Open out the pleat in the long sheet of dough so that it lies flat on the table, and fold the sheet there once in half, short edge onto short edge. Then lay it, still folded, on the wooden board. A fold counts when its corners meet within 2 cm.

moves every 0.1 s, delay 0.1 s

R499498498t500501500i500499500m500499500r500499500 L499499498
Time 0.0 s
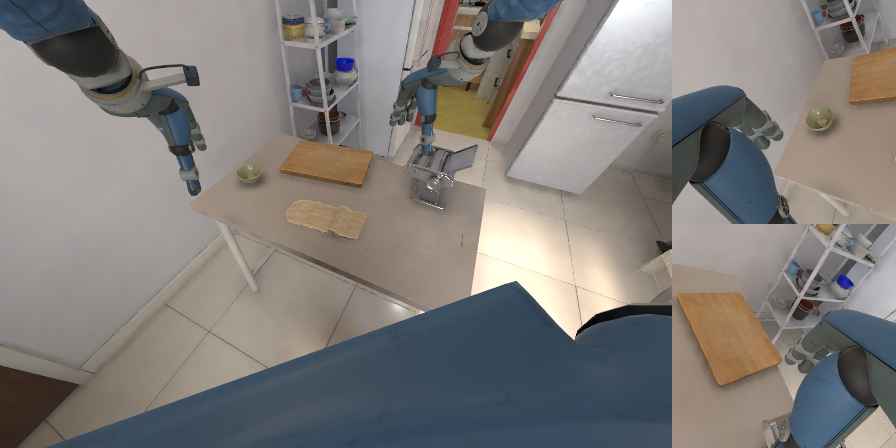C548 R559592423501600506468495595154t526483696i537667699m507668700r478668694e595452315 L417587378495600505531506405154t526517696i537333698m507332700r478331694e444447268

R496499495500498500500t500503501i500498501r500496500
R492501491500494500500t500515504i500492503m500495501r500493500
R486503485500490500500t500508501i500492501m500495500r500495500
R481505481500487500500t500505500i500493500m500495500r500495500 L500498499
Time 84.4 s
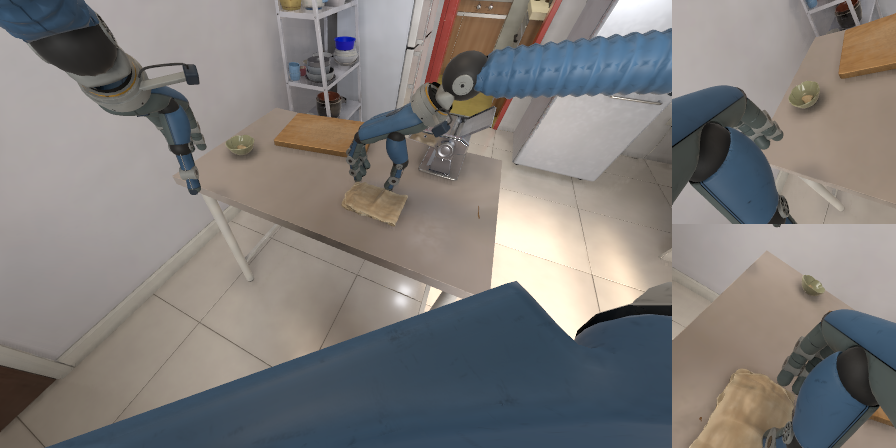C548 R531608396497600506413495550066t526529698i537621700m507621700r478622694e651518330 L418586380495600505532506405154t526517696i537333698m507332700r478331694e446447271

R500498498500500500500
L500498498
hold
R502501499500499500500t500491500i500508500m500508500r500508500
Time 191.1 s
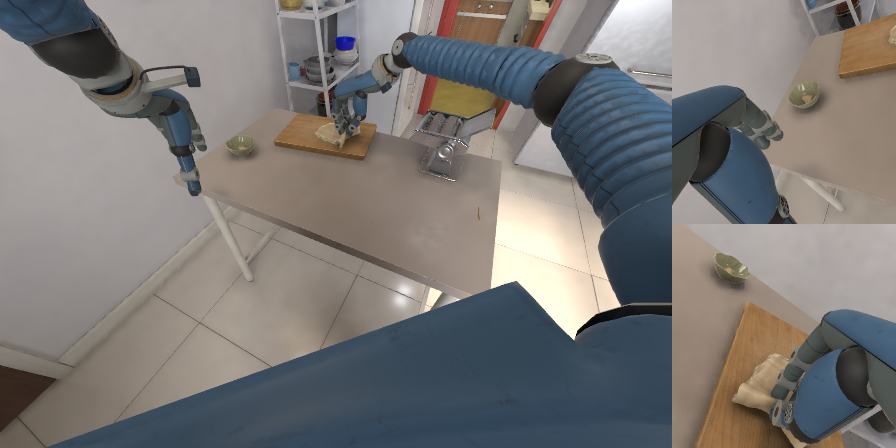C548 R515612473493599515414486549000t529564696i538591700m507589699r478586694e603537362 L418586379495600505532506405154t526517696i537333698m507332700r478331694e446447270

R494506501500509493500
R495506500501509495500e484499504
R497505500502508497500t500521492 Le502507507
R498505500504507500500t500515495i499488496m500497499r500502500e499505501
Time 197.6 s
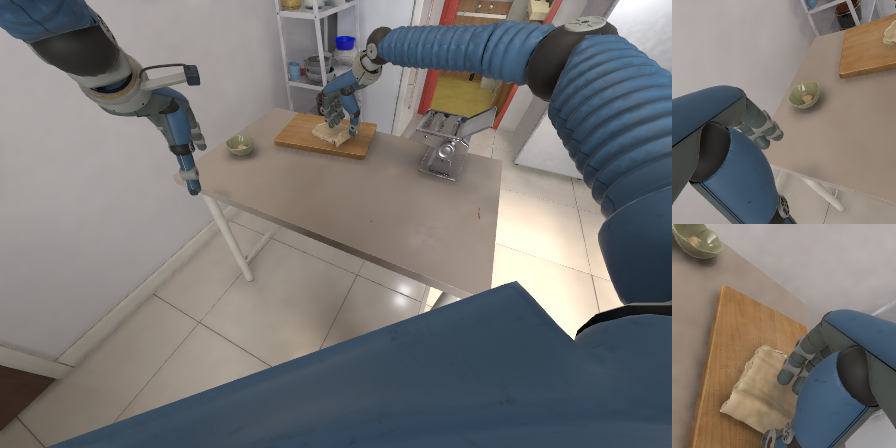C548 R510610477508597521425492565068t526528698i537623700m507621699r478620694e595527364 L418586380495600505532506405154t526517696i537333698m507332700r478331694e447446270

R495504502503500501500t500510500i500489500r500494500
R497507500t500502500i500498500m500499500r500496500
R498510498t501508498i500495499m500499499r500498500
R500510498501500501500t500501500i500497500m500498500r500498500
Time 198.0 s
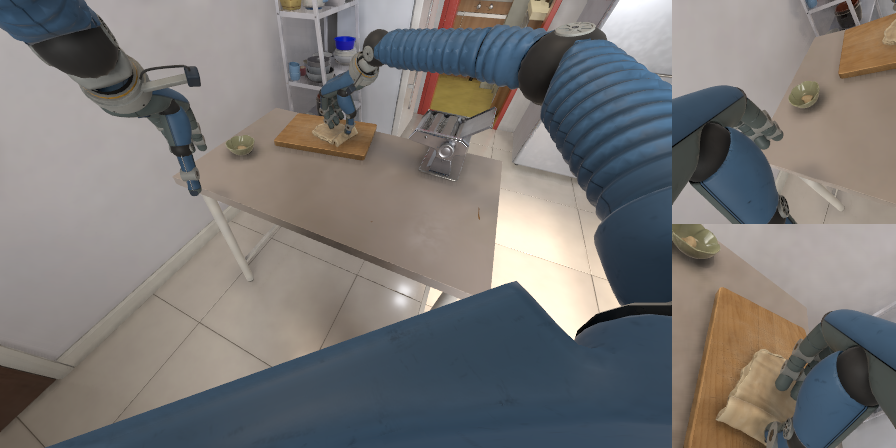C548 R508612479508597523425490565049t526537698i537613700m507612699r478612694e594530364 L418586379495600505532506405154t526517696i537333698m507332700r478331694e447447270

R501508497501500501500t500502500
R501506497501500502500t500500501m500500501r500497500
R501503497t501510499i500495499m500498500r500496500
R501502497501500501500t501509499i500496499m500498499
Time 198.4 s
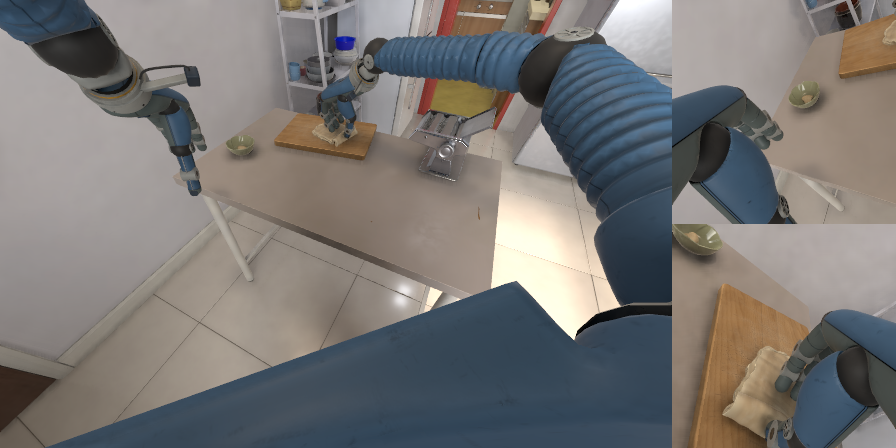C548 R508615478506597524425489565043t527540697i537609700m507610699r478609694e595530364 L418586379495600505532506405154t526517696i537333698m507332700r478331694e447447270

R502501497500500500500t500503499i500499499m500499499r500501500
R502501497t500492501i500505500m500504500r500507500
R503500497t500490501i500506501m500506501r500508500
R503500496t500487502i500509501m500507501r500508500
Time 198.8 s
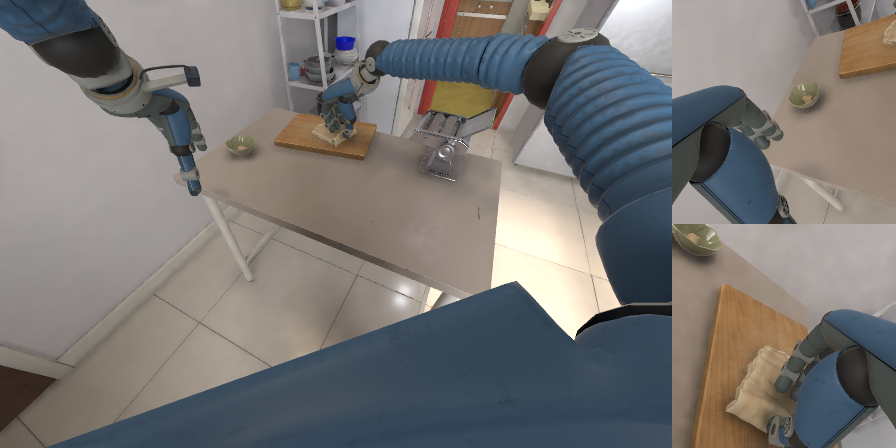C548 R508615478505597524425488565038t527545697i537609699m507609699r478609694e596531364 L418586380495600505532506405154t526517696i537333698m507332700r478331694e447447270

R503500495499500499500t500488501i500509501
R503500495t500487501i500510501m500505500r500505500
R503501495t500488500i500509500
R504501495500500499500t500488500i500510500m500505500r500505500
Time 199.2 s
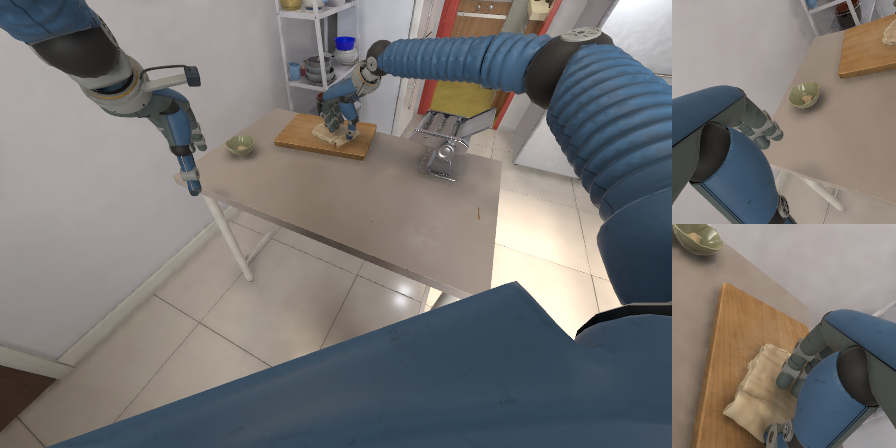C548 R509615478506597524425489565057t526533698i537616700m507616700r478617694e597530364 L418586380495600505532506405154t526517696i537333698m507332700r478331694e447447270

R504501495500500499500i500508500
R504500495t501491500i500509500m500504500r500505500
R503500495t501492500
R503500495499500499500t501491500i500506500m500503500r500504500
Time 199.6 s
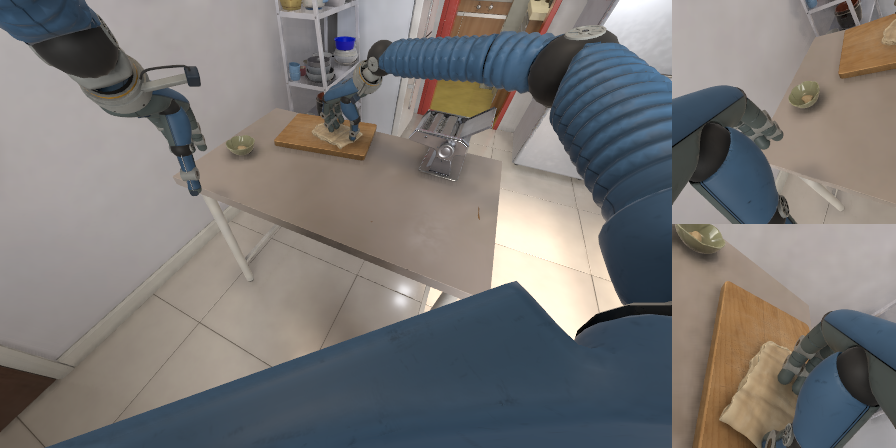C548 R510615477506597524425489565072t526525698i537625700m507622700r478622694e598530363 L418586380495600505532506405154t526517696i537333698m507332700r478331694e447447270

R503500495
Rt500497501
Rt500507500i500498500m500498499r500495500
R501499498t500518499i500491500m500495499
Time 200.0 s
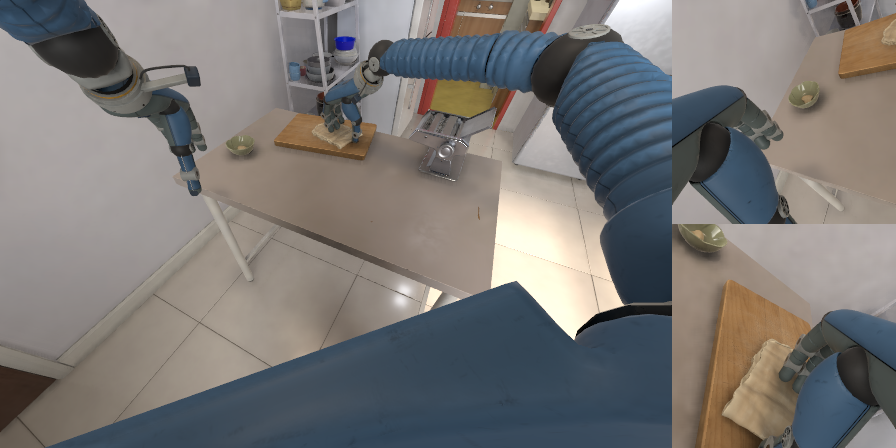C548 R511615476507597523425490565084t527517698i537630699m507624700r478626694e599529363 L418586380495600505532506405154t526517696i537333698m507332700r478331694e447447270

Rt501527497i500486499m500493499
Rt500501500i500499500m500500501r500502500
Rt500504500i500494500m500497500r500496500
Rt500507500i500492500m500494500r500494500
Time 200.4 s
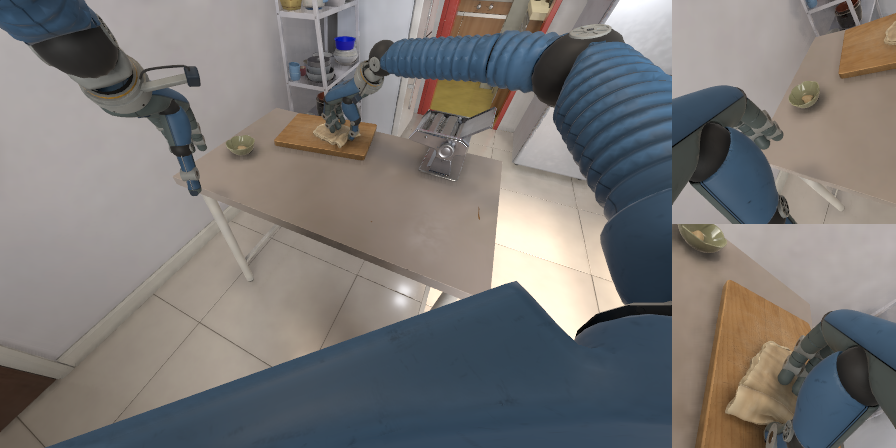C548 R511615476507597523425490565058t527537696i536623699m507619699r478621694e599529363 L418586380495600505532506405154t526517696i537333698m507332700r478331694e447447270

R500499498t500508499i500493499m500494499
R500500498t500503500i500495500r500496500
Rt500499500i500496500m500498500r500495500
Rt500498500
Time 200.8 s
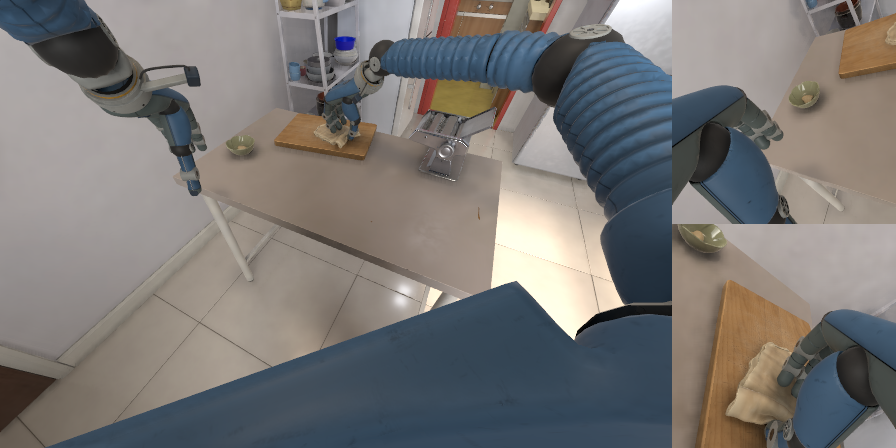C548 R511615476507597523425490565052t527539697i536619699m507614699r478615694e599529363 L418586380495600505532506405154t526517696i537333698m507332700r478331694e447447270

Rt500498501i501498500
R500497498t500497501i501499500m500502501r500502500
R500494498499500498500t500495501m500504501r500506500
R499488498t500491500i500504500m500510500r500512500e487504504
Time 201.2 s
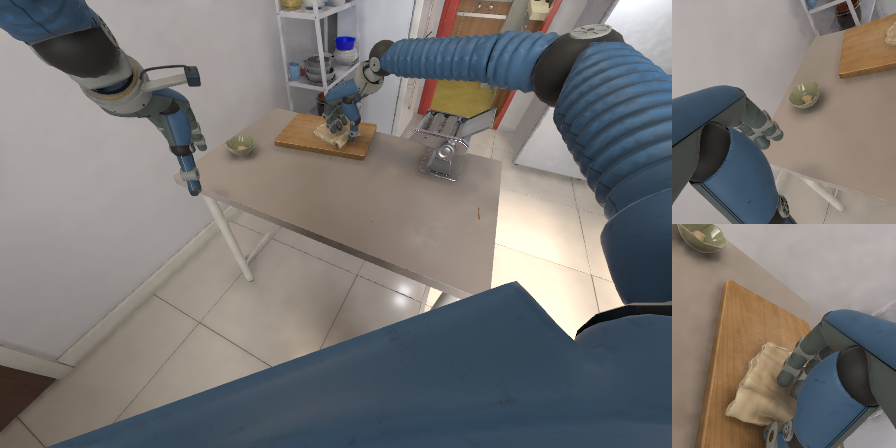C548 R511615476507597523425490565054t526536698i537619700m507613699r478612694e599529363 L418586380495600505532506405154t526517696i537333698m507332700r478331694e447447270

R498483499499500498500t500496500i500499500m500505500r500506500
R499478502499500498500t500495500i500502500m500505500r500505500
R500476506t500499500i500499500m500501500r500501500
R501478509
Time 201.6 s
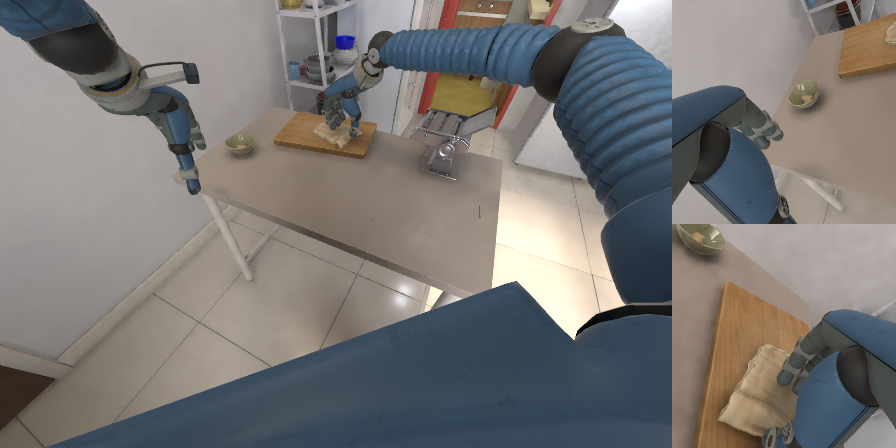C548 R511611476508597522425492565065t526530698i537620700m507620699r478621694e598527363 L418585379495600505532506405154t526517696i537333698m507332700r478331694e447446269

R502484510500500500500
R502490507
hold
R501496500
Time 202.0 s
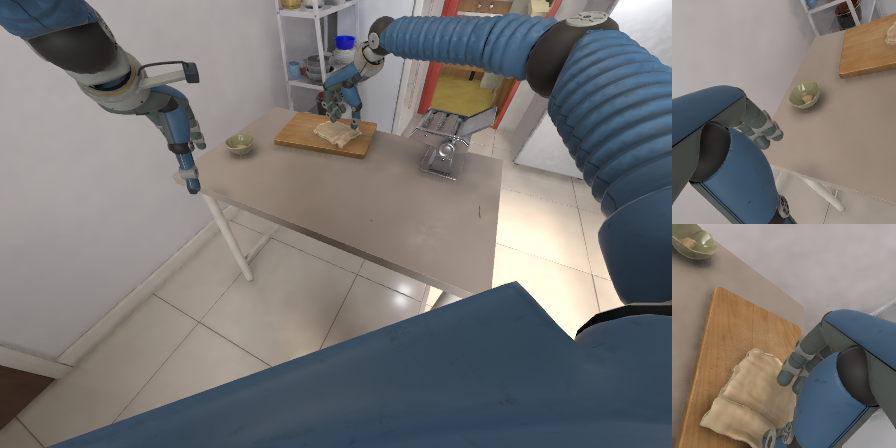C548 R512605479509597521425493565066t526529698i537621700m507621699r478622694e595526364 L418585380495600505532506405154t526517696i537333698m507332700r478331694e447446269

hold
hold
hold
hold
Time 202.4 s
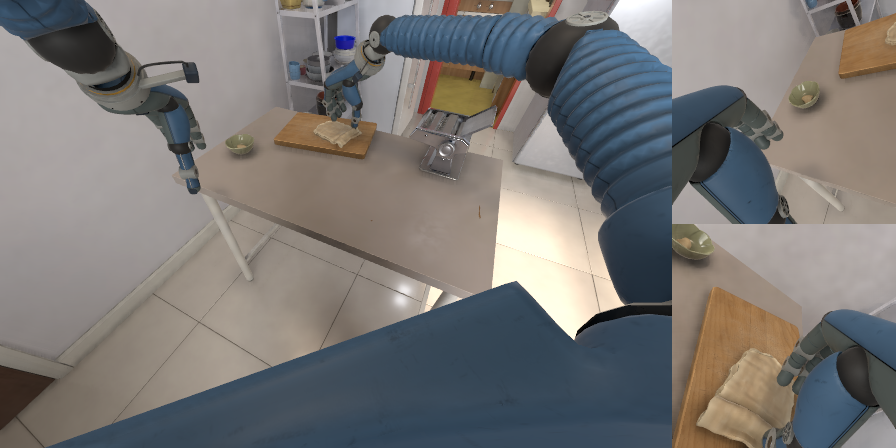C548 R512605480508597521425492565066t526529698i537620700m507621699r478622694e595526363 L418585380495600505532506405154t526517696i537333698m507332700r478331694e447446269

R503498495498500501500
R506498491496499502500
R510498487494499504500
R513498484492499506500
R514500483490499507500
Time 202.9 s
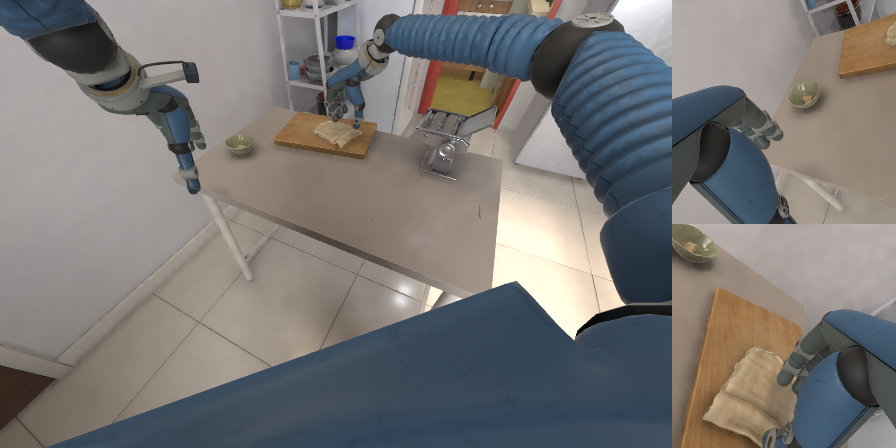C548 R514605477506598518424493565066t526529698i537620700m507621699r478622694e597526363 L418585380495600505532506405154t526517696i537333698m507332700r478331694e447446269

R514502483489500507500
R513503484489500506500
R510504486490500505500
R507505489
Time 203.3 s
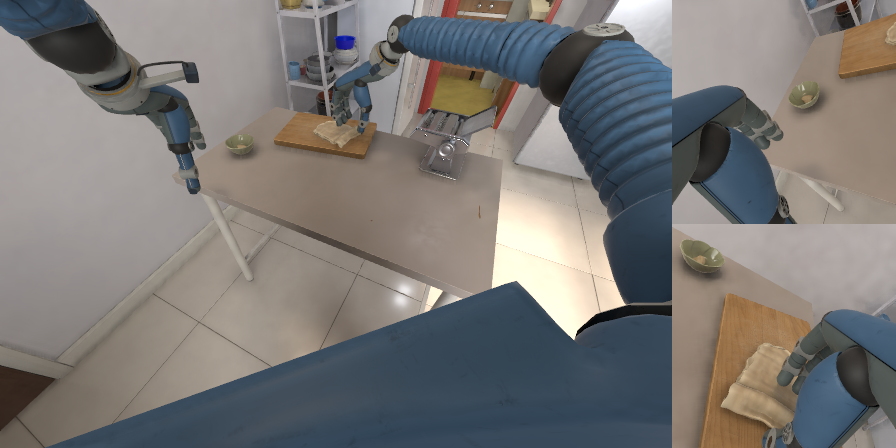C548 R518606472498600507424494565066t526529698i537620700m507621699r478622694e601529362 L418585380495600505532506405154t526517696i537333698m507332700r478331694e447446269

R505509492
R503511494e496514502
R503511495
R504510495
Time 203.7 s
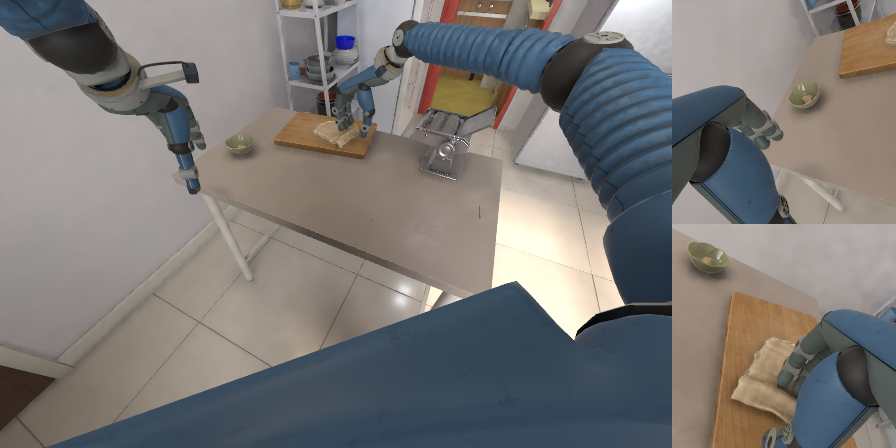C548 R520610469496600502424496565066t526529698i537620700m507621699r478622694e603531362 L418585380495600505532506405154t526517696i537333698m507332700r478331694e447446269

R505509494
R506508493
R506506493
R505506493m500499500
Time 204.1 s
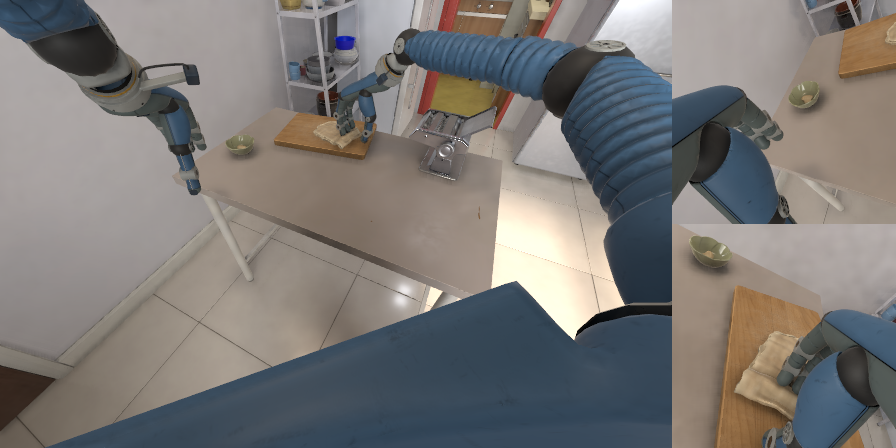C548 R521614468496600503424496565066t526529698i537620700m507622699r478622694e605534361 L418586379495600505532506405154t526517696i537333698m507332700r478331694e447446270

R504505494
hold
R502502497
hold
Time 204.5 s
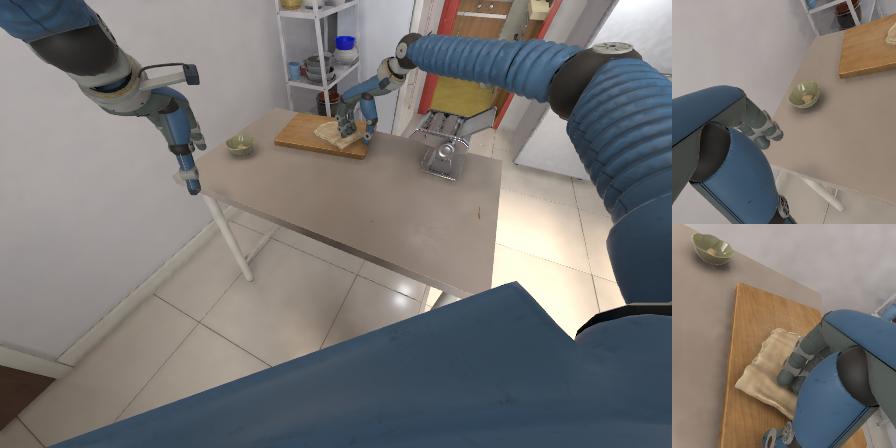C548 R522615467496600503424495565067t526529698i537621700m507622699r478622694e608534361 L418586380495600505532506405154t526517696i537333698m507332700r478331694e447446270

R501501498
R501497498
R500493498m500498500
R500488499i500500499
R497483500
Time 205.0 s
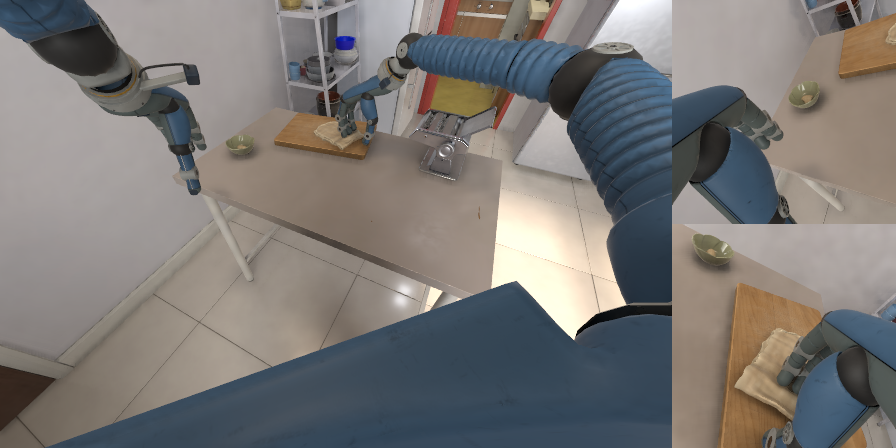C548 R523615467496600503424495565067t526529698i537621700m507622699r478622694e608534360 L418586380495600505532506405154t526517696i537333698m507332700r478331694e447447270

R492480498i500501500
R487480494i500500501
R483486490m500501500
R482490488500500500500e491501503
